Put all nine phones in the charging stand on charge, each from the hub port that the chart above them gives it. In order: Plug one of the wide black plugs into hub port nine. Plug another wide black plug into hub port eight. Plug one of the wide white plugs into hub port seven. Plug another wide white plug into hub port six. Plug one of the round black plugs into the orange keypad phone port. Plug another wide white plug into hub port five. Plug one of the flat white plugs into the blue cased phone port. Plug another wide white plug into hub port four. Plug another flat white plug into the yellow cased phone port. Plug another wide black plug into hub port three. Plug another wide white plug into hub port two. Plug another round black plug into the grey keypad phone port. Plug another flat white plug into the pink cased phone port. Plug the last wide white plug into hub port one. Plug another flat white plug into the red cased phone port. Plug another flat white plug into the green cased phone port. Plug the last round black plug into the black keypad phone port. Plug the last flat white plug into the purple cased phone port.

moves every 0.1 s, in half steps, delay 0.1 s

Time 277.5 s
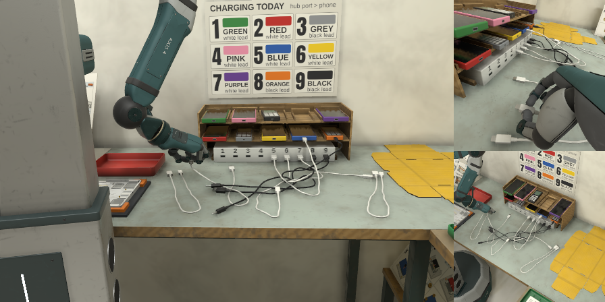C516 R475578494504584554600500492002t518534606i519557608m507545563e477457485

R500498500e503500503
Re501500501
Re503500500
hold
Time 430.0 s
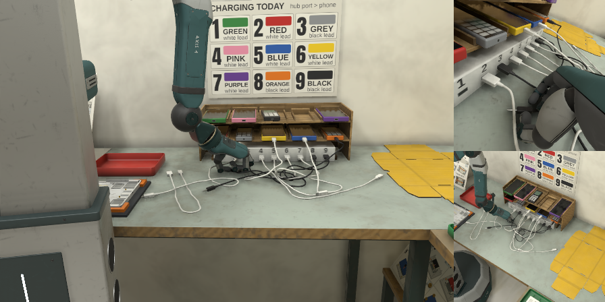C516 R503588501500592539600500500008t518530606i518564607m507543574e477453478

R500482497501504501500
R500478497503504500500
R500480497
R501486499501502501500
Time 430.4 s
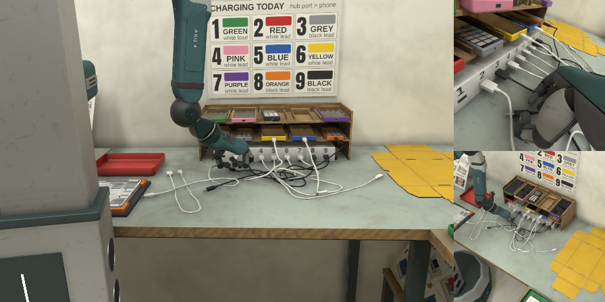C516 R503585500501591541600500498009t518530607i518564608m507543574e476450477

hold
R500500500500500500500
hold
R500502503499498499500
R496508510496492499500
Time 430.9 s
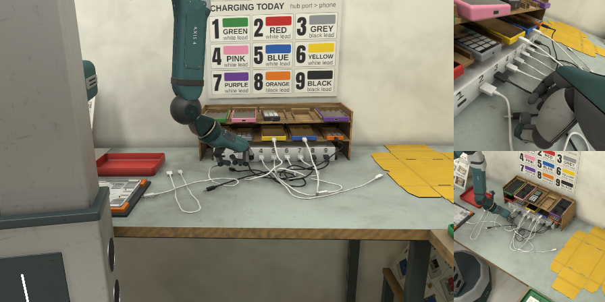C516 R503583500501591541600500498009t518530607i518564608m507543574e475449477

R495516517490486499500
R496522513492488500500
R497522506
R499514501
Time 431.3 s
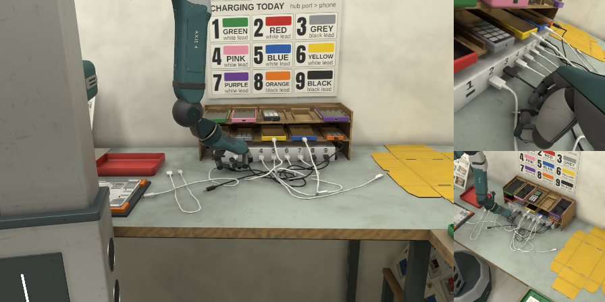C516 R502587503498593536600500505009t518530607i518564608m507543574e475451479

R500504500
Ri500501500
hold
Rt499505500i500495500
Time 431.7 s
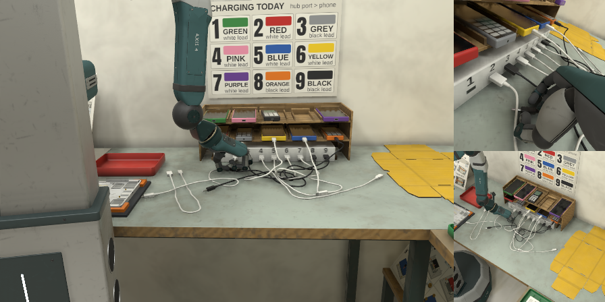C516 R502588503498593536600500505009t518530607i518564608m507543574e476452479

hold
Rt500505500
Ri500497500
hold
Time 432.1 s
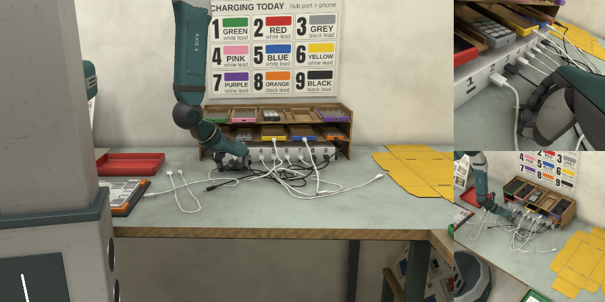C516 R502588503498593536600500505002t518535607i518559608m507543574e476452479

hold
R501502499501502499500t500501498i501495498m500500499
R503502494508508500500t501505496i502491495m500500497
R503502491514516500500t501507495i502490494
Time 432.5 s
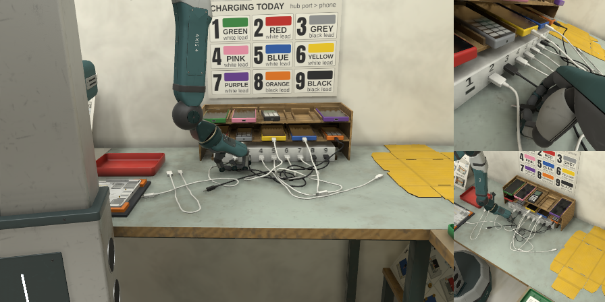C516 R503588502499593537600500504000t518535606i518557608m507543573e476453479

R505502489518520501500t500505497i501494497m500500497
R504502487520520499500t499501500i500498500m500500497
R504500487518520498500t499500500m500500497
R505500489517516497500m500500497
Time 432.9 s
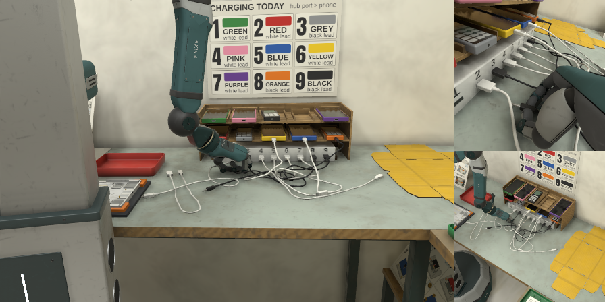C516 R504588501506587549599500489000t518535606i519555607m507543569e478456478

R504502493510510498500t500502499m500501498
Rt500502500
Rm500500501
R499500499500500500500t500501500
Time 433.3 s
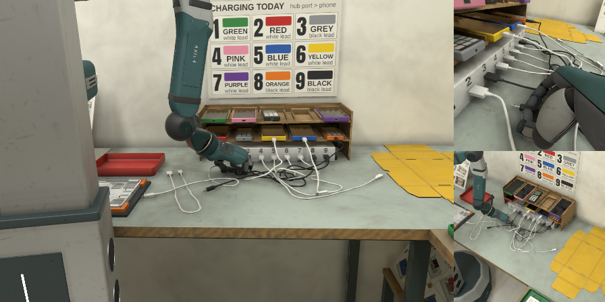C516 R505588500509584554599500483000t518535606i519555608m507544567e479458477

Ri500499500m500500503
R500502500t500502499i500498499
Rt500505498i501495498
Rt501509496i502492496m500500498
